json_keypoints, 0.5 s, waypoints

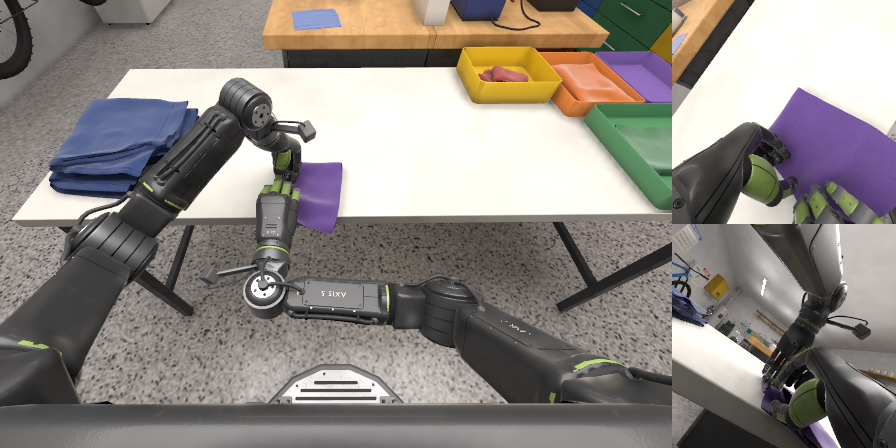R 482 127 30, 80 0 -60, 60 0 80, 28, tips 15 26 124, 21 69 126, 4 70 125, -12 70 121, -28 71 109. L 550 113 22, -26 10 -96, -89 36 28, 26, tips 15 -26 124, 21 -66 126, 4 -67 125, -13 -68 122, -27 -69 109. Base. Head 0 55. Camera 94 1 506, 57 0 -82, 0 -100 0
{"right": {"points": [385.5, 127.1, 101.7, 467.2, 126.8, 10.5, 496.0, 126.5, 49.1], "thumb": [15.0, 26.2, 124.0], "index": [20.8, 69.1, 125.6], "middle": [4.1, 69.6, 125.5], "ring": [-12.2, 70.2, 121.2], "little": [-27.7, 71.5, 109.4]}, "left": {"points": [581.7, 101.1, 137.6, 530.0, 121.6, 28.9, 571.0, 104.9, 16.0], "thumb": [15.0, -25.8, 124.1], "index": [20.8, -66.4, 125.7], "middle": [3.6, -67.3, 125.0], "ring": [-12.5, -67.8, 121.8], "little": [-27.2, -69.3, 109.4]}, "base": [0.0, 0.0, 0.000], "head": [-0.001, 0.961]}

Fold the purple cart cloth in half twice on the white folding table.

{"right": {"points": [385.9, 126.9, 98.9, 464.2, 126.2, 3.3, 499.7, 126.0, 50.7], "thumb": [14.1, 15.2, 125.0], "index": [20.8, 69.0, 125.6], "middle": [4.0, 69.5, 125.5], "ring": [-12.2, 70.2, 121.0], "little": [-26.8, 71.6, 109.4]}, "left": {"points": [586.5, 101.4, 136.4, 534.4, 122.1, 27.9, 575.4, 105.4, 14.8], "thumb": [15.2, -25.9, 124.6], "index": [20.9, -68.2, 125.4], "middle": [3.6, -67.4, 125.0], "ring": [-12.2, -68.0, 121.7], "little": [-27.2, -69.3, 109.3]}, "base": [-0.2, 0.0, 0.000]}
